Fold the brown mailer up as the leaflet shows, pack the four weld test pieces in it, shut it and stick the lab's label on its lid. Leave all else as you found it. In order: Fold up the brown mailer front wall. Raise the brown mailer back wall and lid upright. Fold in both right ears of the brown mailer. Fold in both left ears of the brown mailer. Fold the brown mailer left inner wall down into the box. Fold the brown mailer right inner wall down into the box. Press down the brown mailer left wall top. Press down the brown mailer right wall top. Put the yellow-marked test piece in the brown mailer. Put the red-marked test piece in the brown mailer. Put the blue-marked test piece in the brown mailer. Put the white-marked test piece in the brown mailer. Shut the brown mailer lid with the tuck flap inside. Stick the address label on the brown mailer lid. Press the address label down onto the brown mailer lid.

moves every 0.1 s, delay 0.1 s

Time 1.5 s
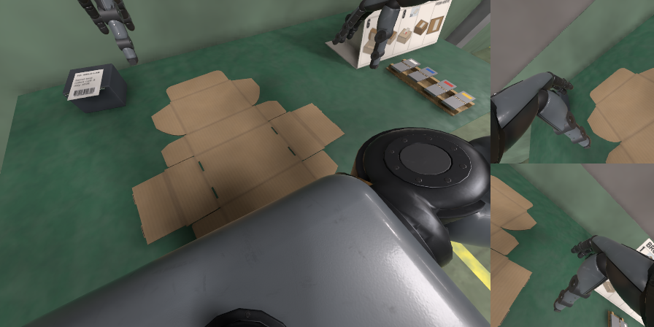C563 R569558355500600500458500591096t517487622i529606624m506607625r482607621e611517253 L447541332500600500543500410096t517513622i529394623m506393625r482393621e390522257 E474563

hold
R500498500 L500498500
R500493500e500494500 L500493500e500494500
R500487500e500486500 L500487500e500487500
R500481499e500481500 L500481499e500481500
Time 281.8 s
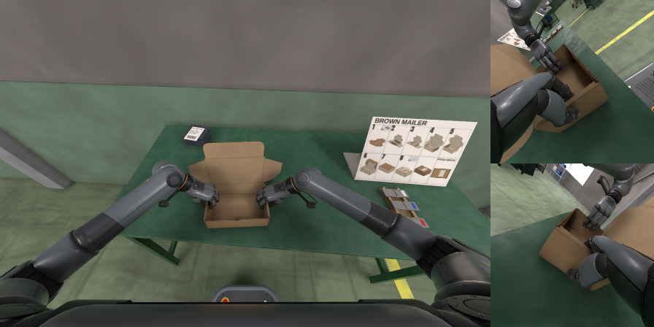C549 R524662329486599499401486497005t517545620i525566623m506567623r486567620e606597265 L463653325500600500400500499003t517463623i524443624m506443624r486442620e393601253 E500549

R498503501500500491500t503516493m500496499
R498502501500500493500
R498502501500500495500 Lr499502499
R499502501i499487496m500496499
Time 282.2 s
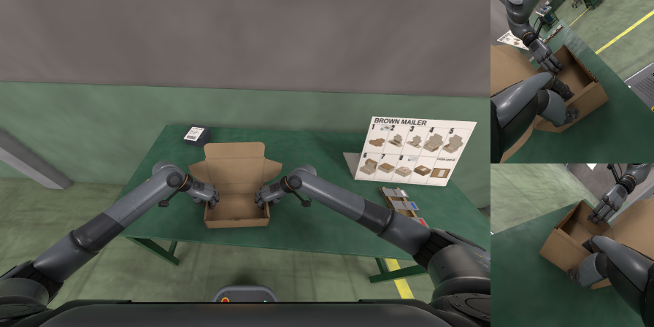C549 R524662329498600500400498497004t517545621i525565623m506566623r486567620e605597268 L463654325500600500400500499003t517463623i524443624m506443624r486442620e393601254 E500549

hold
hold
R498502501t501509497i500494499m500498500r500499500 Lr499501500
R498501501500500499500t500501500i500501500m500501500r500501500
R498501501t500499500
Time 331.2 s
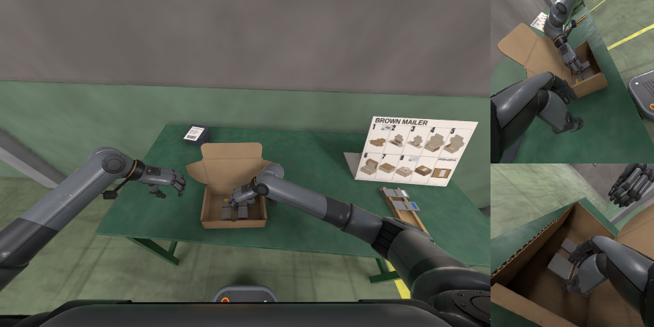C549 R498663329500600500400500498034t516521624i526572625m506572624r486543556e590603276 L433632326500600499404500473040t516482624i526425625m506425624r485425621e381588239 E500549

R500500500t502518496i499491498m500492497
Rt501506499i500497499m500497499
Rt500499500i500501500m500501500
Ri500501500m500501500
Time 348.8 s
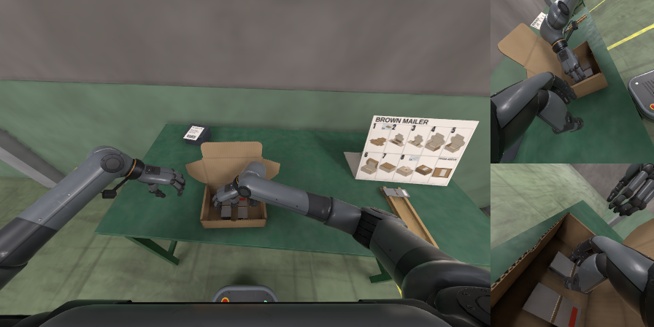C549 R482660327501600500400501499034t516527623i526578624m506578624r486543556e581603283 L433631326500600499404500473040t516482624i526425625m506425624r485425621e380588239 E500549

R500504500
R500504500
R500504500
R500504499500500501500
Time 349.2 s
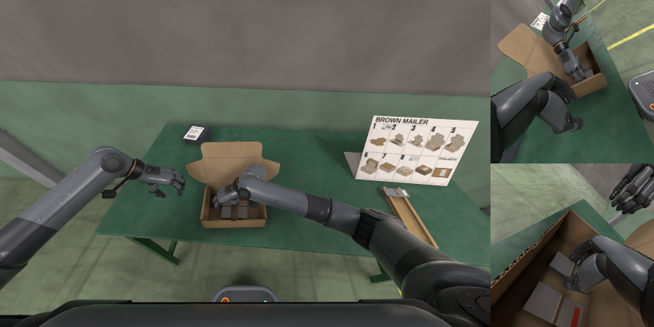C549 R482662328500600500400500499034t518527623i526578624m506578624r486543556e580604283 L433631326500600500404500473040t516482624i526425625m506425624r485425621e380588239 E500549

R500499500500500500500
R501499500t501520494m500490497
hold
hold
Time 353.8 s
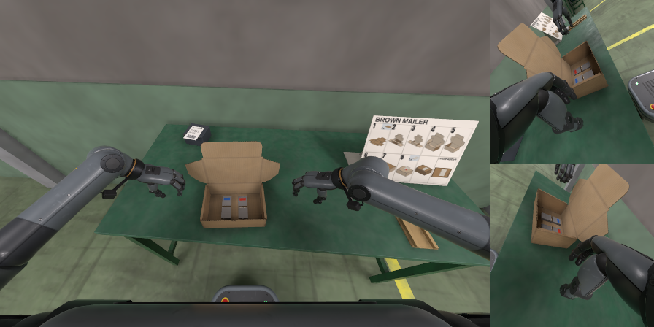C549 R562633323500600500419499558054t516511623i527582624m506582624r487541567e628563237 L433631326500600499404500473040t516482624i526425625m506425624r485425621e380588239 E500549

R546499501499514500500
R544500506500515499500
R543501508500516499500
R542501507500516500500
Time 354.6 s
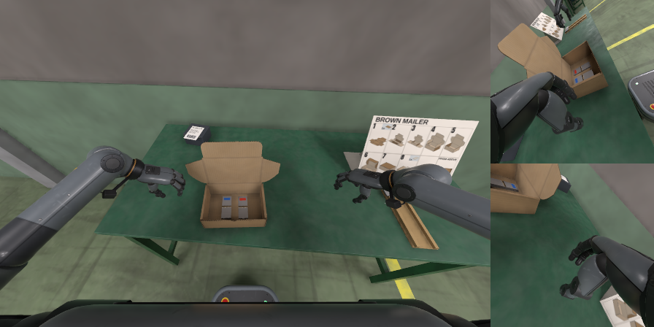C549 R600633328499600500453500588054t516511623i527582624m506582624r487541567e628552226 L433631326500600500404500473040t516482624i526425625m506425624r485425621e380588239 E500549

R543503507500515500500
R543503507500516500500
R543502508500516499500e500500502
R543503508500515499500
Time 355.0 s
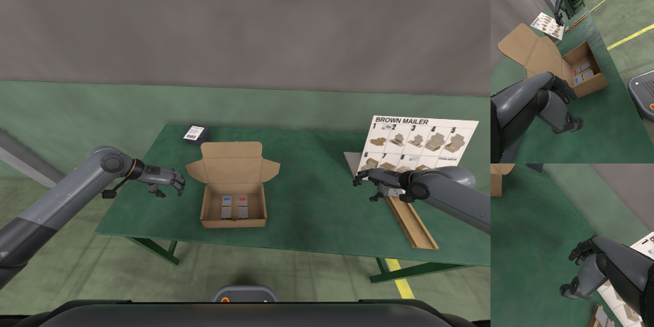C549 R618634331499600500475500597054t516511623i527582624m506582624r487541567e628554225 L433631326500600500404500473040t516482624i526425625m506425624r485425621e380588239 E500549

R544507511500512499500
R545511513500510500500
R546511514500509500500
R545511513500508499500
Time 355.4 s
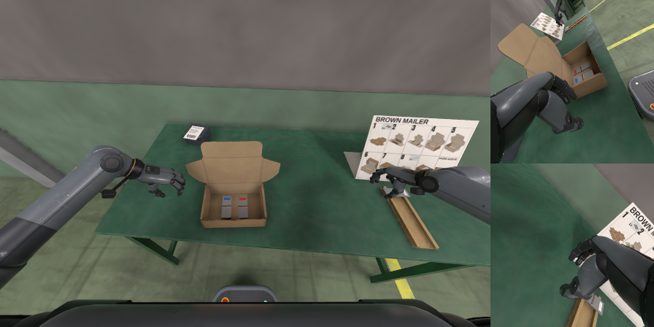C549 R638638336499600500491500600054t516511623i527582624m506582624r487541567e629559230 L433630326500600500404500473040t516482624i526425625m506425624r485425621e380587239 E500549

R545512513500508499500
R545512514500509499500
R545512515501509499500
R543513514501508499500
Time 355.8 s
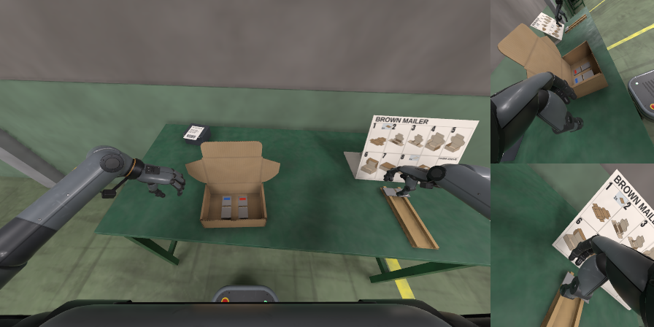C549 R658643342499600500504500600054t516511623i527582624m506582624r487541567e627570239 L433630326500600500404500473040t516482624i526425625m506425624r485425621e380587239 E500549

R532516508500505499500
R520517501
R515518498
R513518497
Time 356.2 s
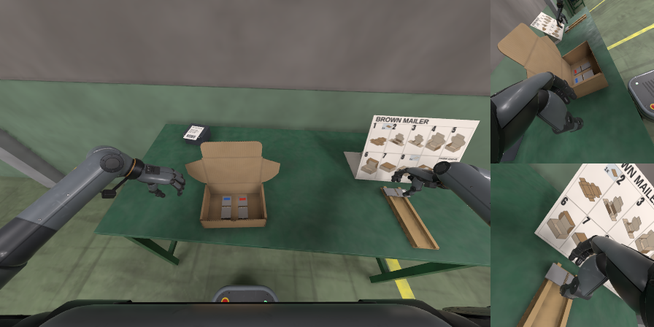C549 R668651344500600500508500600054t516511623i527582624m506582624r487541567e624578247 L433630326500600500404500473040t516482624i526425625m506425624r485425621e380587239 E500549

R508517498
R503514500
R500507501
hold
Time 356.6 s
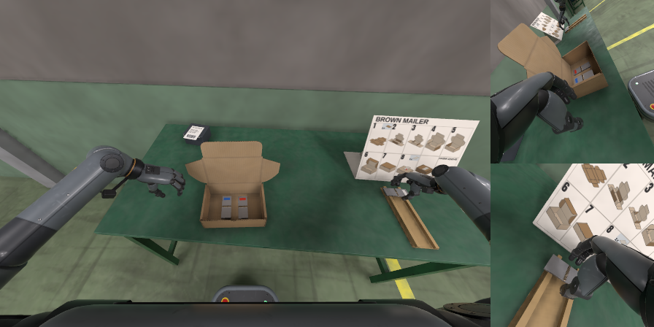C549 R670656344500600500508500600054t516511623i527582624m506582624r487541567e621581251 L433630326500600499404500473040t516482624i526425625m506425624r485425621e380587239 E500549

hold
R500500499
hold
R500501500
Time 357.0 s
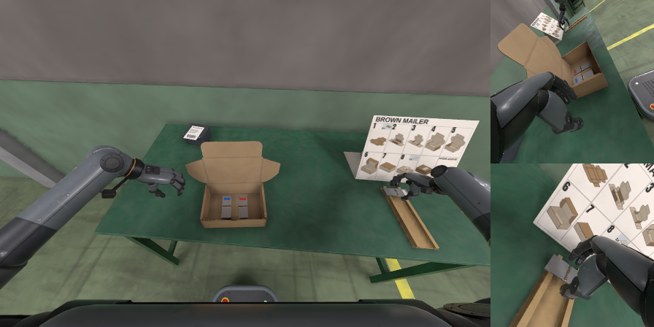C549 R670656344500600500508500600054t516511623i527582624m506582624r487541567e622581251 L433630326500600500404500473040t516482624i526425625m506425624r485425621e380587239 E500549

R500503501500500501500
R500504501
R501504502
R501504502
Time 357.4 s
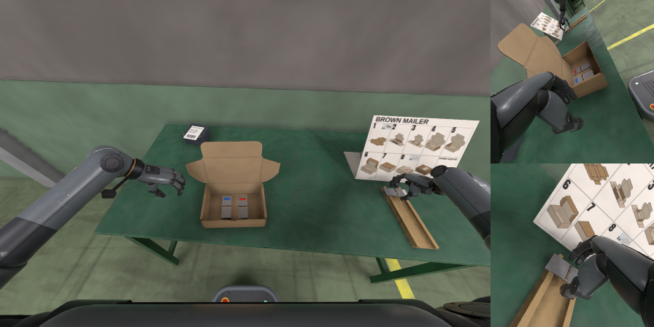C549 R671658344499600500508500600054t516511623i527582624m506582624r487541567e621582252 L433630326500600500404500473040t516482624i526425625m506425624r485425621e380587239 E500549

R500504501
R500504500
R501505500
R500504500
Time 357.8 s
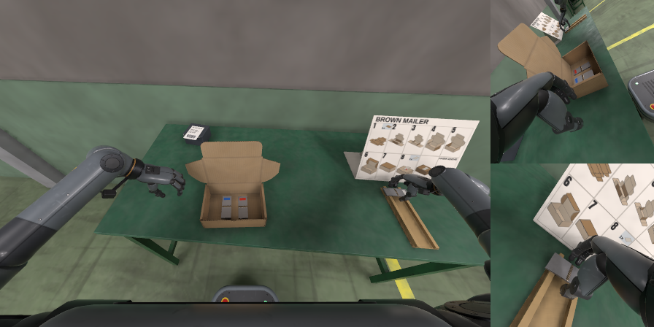C549 R671660344499600500508500600054t516511623i527582624m506582624r487541567e620583254 L433630326500600500404500473040t516482624i526425625m506425624r485425621e380587239 E500549

hold
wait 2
Rt500503500i500497500m500498500
Rt500505500i500495500m500496500
Rt500505500m500496500
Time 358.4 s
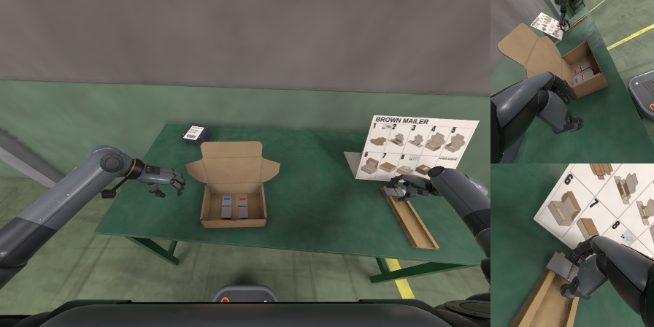C549 R671660344499600500508500600050t517513623i527580624m506581624r487541567e620583254 L433630326500600500404500473040t516482624i526425625m506425624r485425621e380587239 E500549

Rt500504500i500495500m500496500
Rt500504500i500495500m500496500
Ri500495500m500496500
Rt500504500i500495500m500496500
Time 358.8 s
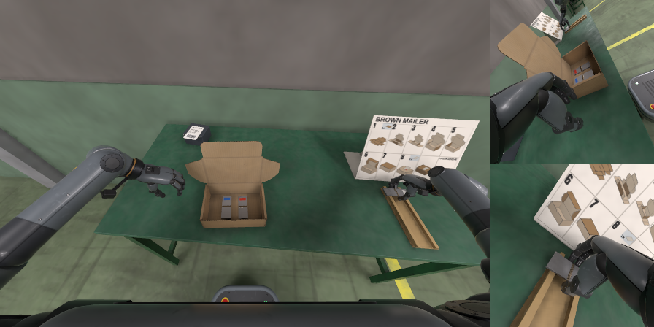C549 R671660344499600500508500600040t517518623i526574625m506575624r487541567e620583254 L433630326500600500404500473040t516482624i526425625m506425624r485425621e380587239 E500549

Ri500501500m500496500
Rt500499500m500496500
Rt500501500i500499500m500501500
Rt501509499i499494499m500497499r500500499
Rt502519496i499489498m500493498r500500497
Rt502524494i499488497m500489497
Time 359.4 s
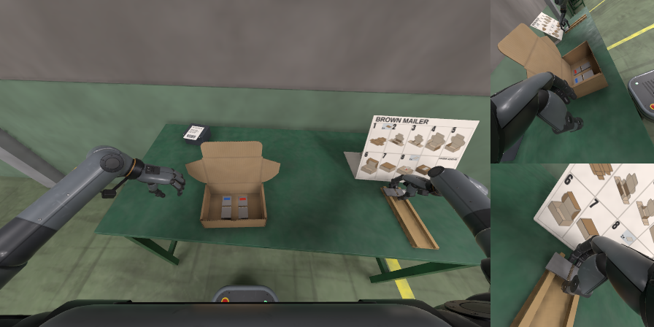C549 R671660344499600500508500600036t517520623i526573624m506573624r487541566e620583254 L433630326500600500404500473040t516482624i526425625m506425624r485425621e380587239 E500549

Rr500500497
Rt502523494i499487497m500489497r500500497
hold
Rr500500497
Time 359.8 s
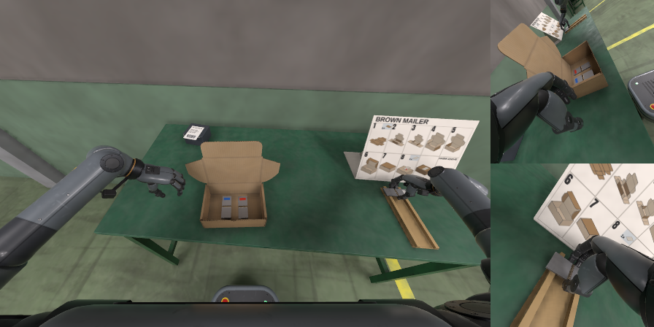C549 R671660344499600500508500600034t516521623i526572624m506572624r487541562e620583254 L433630326500600500404500473040t516482624i526425625m506425624r485425621e380587239 E500549

Rr500500497
R500498500
R500496500r500501497
R501495500
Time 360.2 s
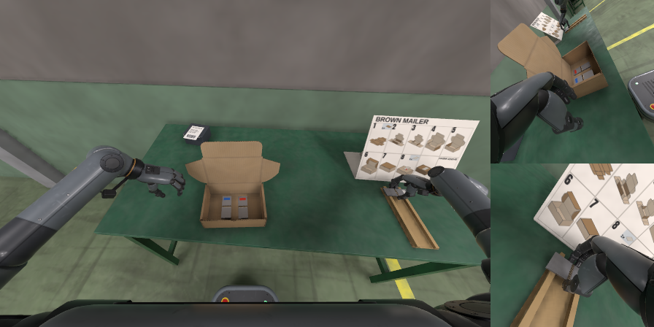C549 R671660344499600500508500600034t516521623i526572624m506572624r487541559e620583254 L433630326500600499404500473040t516482624i526425625m506425624r485425621e380587239 E500549

R500494500
R500491500r500501499
R500489500
R500486500
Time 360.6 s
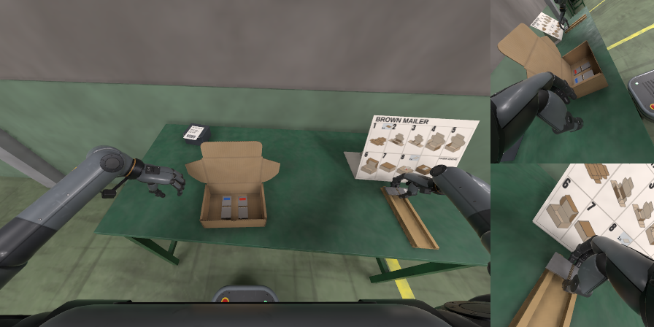C549 R671657344499600500508500600034t516521623i526572624m506572624r487542557e621582252 L433630326500600499404500473040t516482624i526425625m506425624r485425621e380587239 E500549

R500485500
R500489500
hold
hold
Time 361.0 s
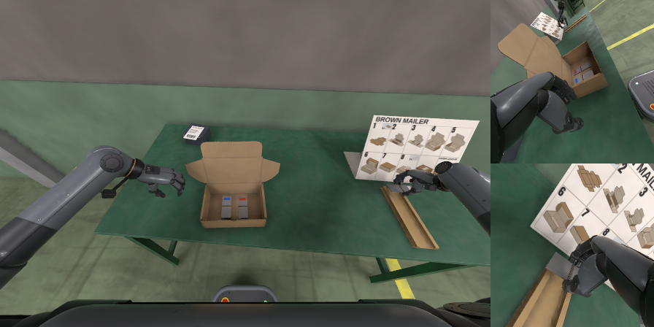C549 R671653344499600500508500600034t516521623i526572624m506572624r486542557e622580251 L433630326500600500404500473040t516482624i526425625m506425624r485425621e380587239 E500549

hold
R496489499
R492478497500501500500e509483483
R490474495
R489475495
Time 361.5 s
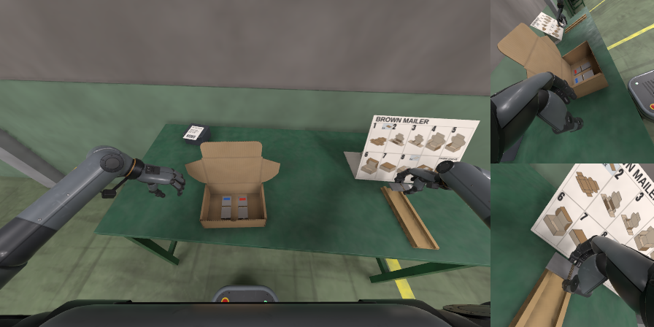C549 R669647344500600500509500600034t516521623i526572624m506572624r486542557e625574245 L433631326500600499404500473040t516482624i526425625m506425624r485425621e380587239 E500549

R490475496
R488476496500499500500
R474482494500495500500
R459489492500491500500e505476481
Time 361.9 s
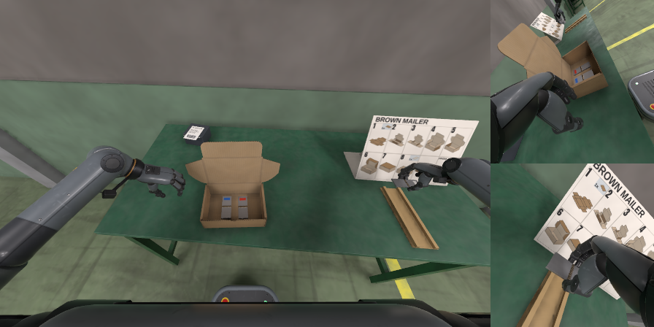C549 R663637342500600500508500600034t516521623i526572624m506572624r486542557e627566238 L433631326500600499404500473040t516482624i526425625m506425624r485425621e380587239 E500549

R451493489500490501500
R449493488500490501500
R450494489500490500500
R451495490500489500500
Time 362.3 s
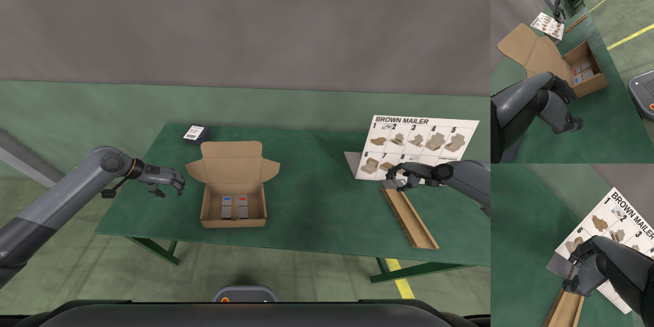C549 R643634337500600500493500600034t516521623i526572624m506572624r486542557e629555230 L433630326500600499404500473040t516482624i526425625m506425624r485425621e380587239 E500549

R453494489500489501500
R454494488499489501500
R453497489499487501500e499494494
R451499490500484501500 Le500499500
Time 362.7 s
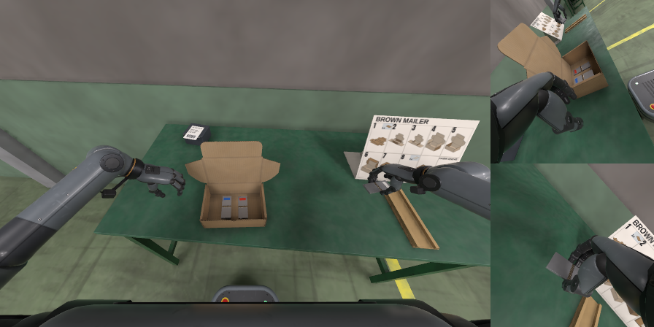C549 R622632333500600500476500597034t516521623i526572624m506572624r486542557e628550227 L433630326500600499404500473040t516482624i526425625m506425624r485425621e380588239 E500549

R451500491500483500500e500498501
R452499492500483500500
R452501491500483501500
R451499491500483501500
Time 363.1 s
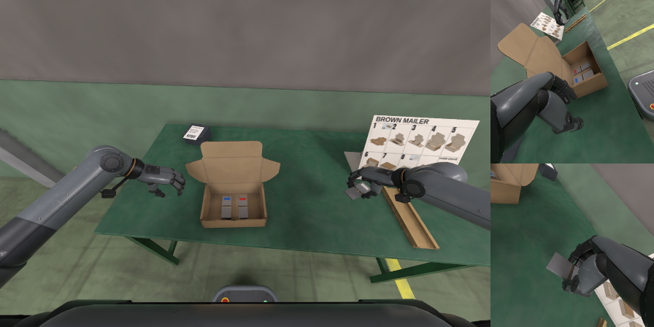C549 R601632329500600500453500588034t516521623i526572624m506572624r486542557e628549228 L433630326500600499404500473040t516482624i526425625m506425624r485425621e380587239 E500549

R450499490500483500500
R450499489500483500500
R451499489500483501500
R451499490500483501500
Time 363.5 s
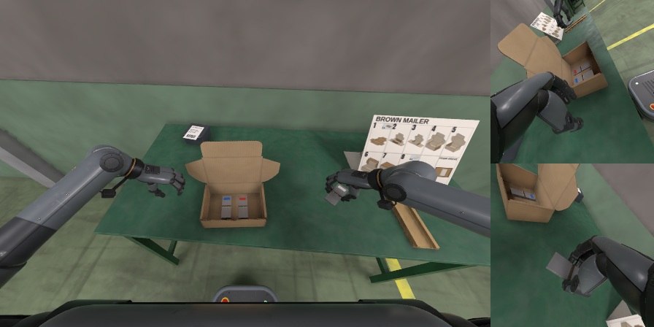C549 R579632324500600500432501573034t516521623i526572624m506572624r486542557e629550233 L433630326500600500404500473040t516482624i526425625m506425624r485425621e380587239 E500549

R452500496500484501500
R453501502500484501500
R453501505500484500500
R453502506500484500500
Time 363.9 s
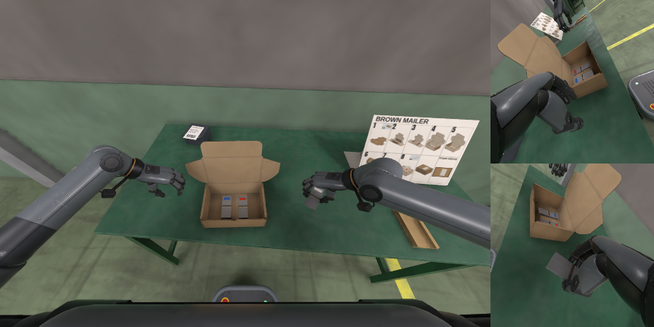C549 R558633323500600500416500554034t516521623i526572624m506572624r486542557e627565242 L433630326500600500404500473040t516482624i526425625m506425624r485425621e380587239 E500549

R454501505500485501500
R455500504500485501500
R455501504500484500500
R454502505500484500500
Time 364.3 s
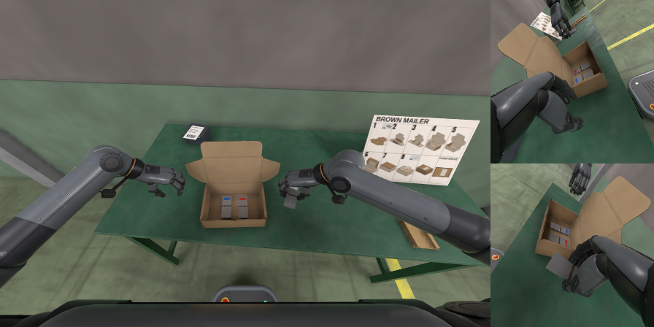C549 R539633325500600499406500533034t516521623i526572624m506572624r486542557e620580257 L433630326500600500404500473040t516482624i526425625m506425624r485425621e380587239 E500549

R455501505500485501500
R455499505501485501500
R455499504501485500500
R456499504500485500500
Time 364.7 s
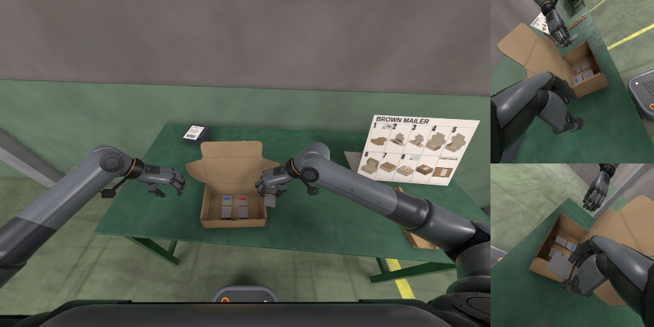C549 R519634328500600499400500510034t516521623i526572624m506572624r486542557e608588272 L433630326500600499404500473040t516482624i526425625m506425624r485425621e380587239 E500549

R465504503500491501500
R473509501
R478511499
R480511499
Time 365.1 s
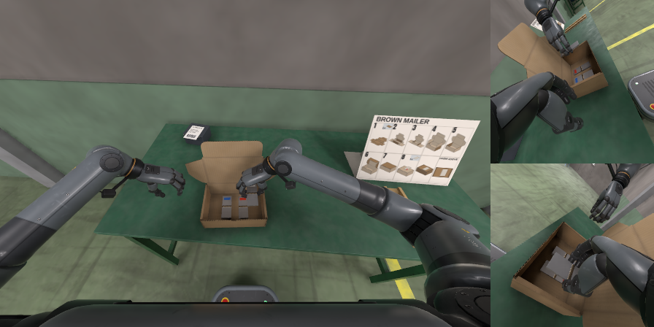C549 R504637329500600499400500499034t516521623i526572624m506572624r486542557e599593280 L433630326500600499404500473040t516482624i526425625m506425624r485425621e380587239 E500549

R486514500
R492517500
R496519499
R498520499
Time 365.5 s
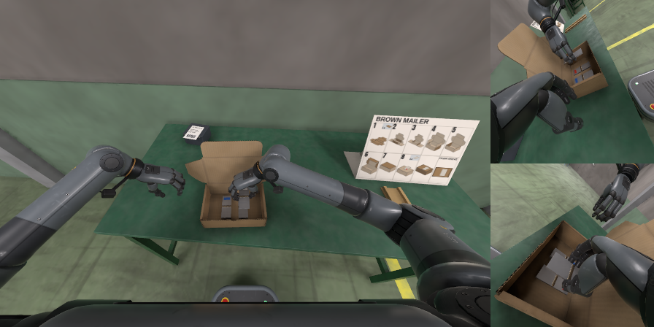C549 R499644329500600499400500499034t516521623i526572624m506572624r486542557e595596280 L433630326500600499404500473040t516482624i526425625m506425624r485425621e380587239 E500549

R499520498
R500519499
R500519500
R500519500
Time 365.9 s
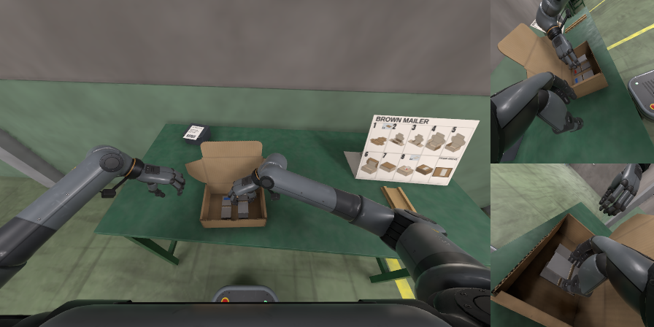C549 R498653329500600499400500499034t516521623i526572624m506572624r486542557e593599279 L433630326500600500404500473040t516482624i526425625m506425624r485425621e380587239 E500549

R500511499
hold
hold
R500499500
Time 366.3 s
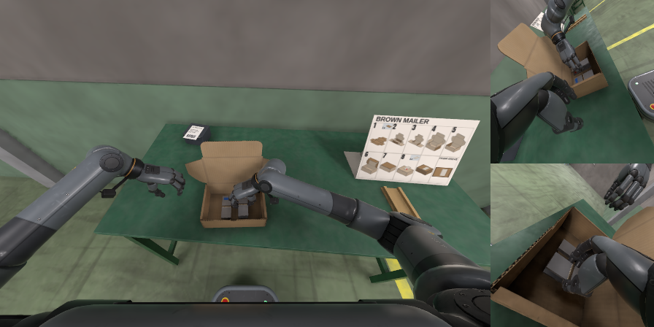C549 R498657328500600499400500499034t516521623i526572624m506572624r486542557e593600278 L433630326500600500404500473040t516482624i526425625m506425624r485425621e380587239 E500549

hold
R499500500
R499502501
R500504501
R501504500500499499500t504523494i499488498m500489496
R501504500
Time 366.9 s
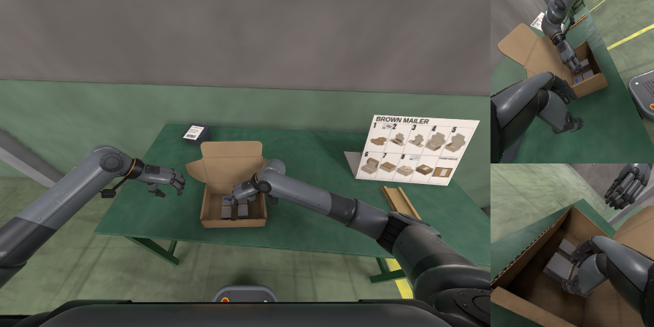C549 R498658329500600499400500499034t516521623i526572624m506572624r486542557e592600278 L433630326500600499404500473040t516482624i526425625m506425624r485425621e380587239 E500549

R500504500
R500505500
R500505499
R500504499501500500500
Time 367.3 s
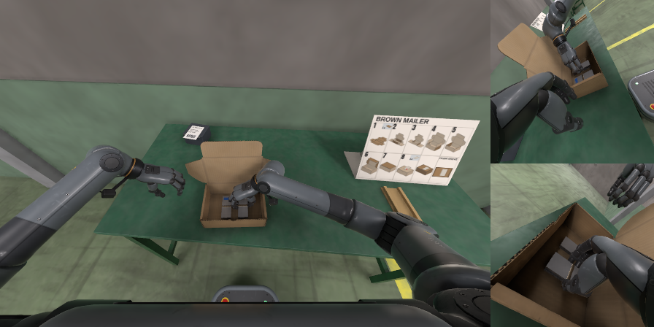C549 R498661329501600499400501498034t517521623i526572625m506572624r486542557e591601278 L433630326500600499404500473040t516482624i526425625m506425624r485425621e380587239 E500549

R500504500
R500499500500500500500
R501499500
hold
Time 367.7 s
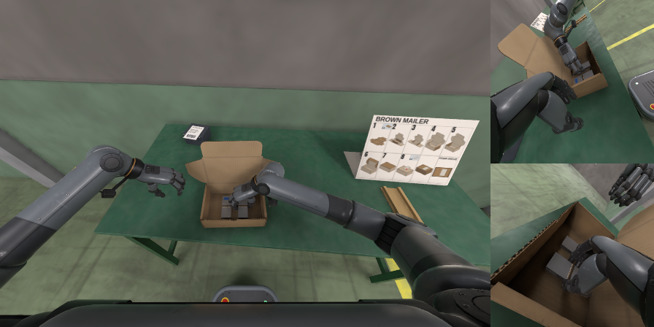C549 R498661329500600500400500498034t518521623i526572625m506572624r486542557e591601278 L433630326500600500404500473040t516482624i526425625m506425624r485425621e380587239 E500549

hold
Rt501523494
hold
R500500500t501521495i499489498m500490497
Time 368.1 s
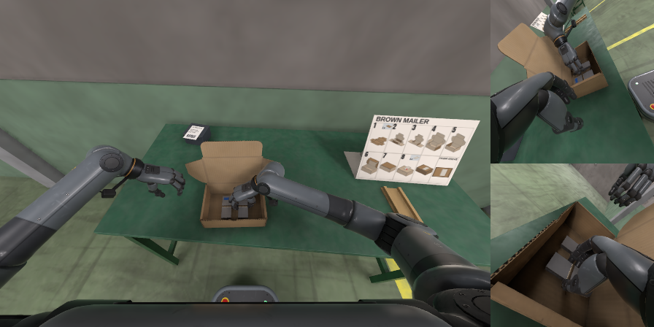C549 R498661329500600500400500498034t517521623i526572625m506572624r486542557e592601278 L433630326500600500404500473040t516482624i526425625m506425624r485425621e380587239 E500549

Rt501509498i500495499m500496499
Rt501500500i500501500m500499500
Rt501499500m500501500
Rt501499500i500502500m500502500
